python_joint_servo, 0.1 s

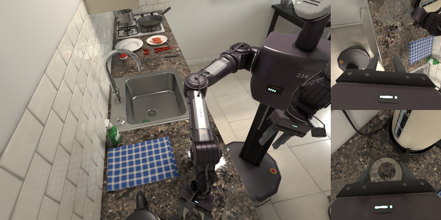R joints 90 17 -97 57 -60 -11 -60, 724 -101 972, 47 7 -88, 14 -99 0, 79. L joints 151 29 -117 127 -50 23 43, 415 22 1164, 33 -23 -91, 43 -82 37, 42. Torso joints 755. Camera 884 -23 1733, -53 -45 -72, -58 81 -9
right.servo_j([1.576, 0.301, -1.697, 0.987, -1.044, -0.183, -1.046])
right.gripper.move(0.079)
left.servo_j([2.637, 0.503, -2.043, 2.213, -0.866, 0.398, 0.757])
left.gripper.move(0.042)
torso.move(0.755)

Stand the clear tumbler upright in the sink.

right.servo_j([1.608, 0.356, -1.677, 1.069, -1.088, -0.194, -1.015])
right.gripper.move(0.069)
left.servo_j([2.638, 0.502, -2.041, 2.215, -0.866, 0.398, 0.760])
